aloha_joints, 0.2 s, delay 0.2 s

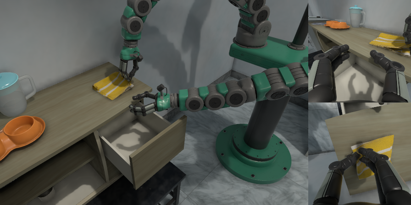R joints 26 18 -5 14 9 20 -18, 751 -453 855, 17 -1 -98, 98 -7 17, 0, tips 0 -8 147, 12 5 148, -12 5 148. L joints 26 36 -35 3 151 4 -81, 837 -320 827, 64 -76 -12, -77 -64 -1, 50, tips 0 34 146, 12 -33 146, -12 -33 147. Camera 1279 233 1407, -55 -55 -64, -70 72 -2
[0.462, 0.636, -0.607, 0.054, 2.630, 0.066, -1.405, 0.40, 0.000, 0.034, 0.146, 0.012, -0.033, 0.146, -0.012, -0.033, 0.147, 0.460, 0.314, -0.084, 0.241, 0.165, 0.355, -0.311, 0.00, 0.000, -0.008, 0.147, 0.012, 0.005, 0.148, -0.012, 0.005, 0.148]

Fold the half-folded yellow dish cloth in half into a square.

[0.463, 0.636, -0.607, 0.053, 2.630, 0.066, -1.406, 0.39, 0.000, 0.034, 0.145, 0.012, -0.033, 0.146, -0.012, -0.033, 0.147, 0.459, 0.315, -0.083, 0.247, 0.166, 0.346, -0.316, 0.00, 0.000, 0.007, 0.140, 0.012, -0.007, 0.142, -0.012, -0.007, 0.143]
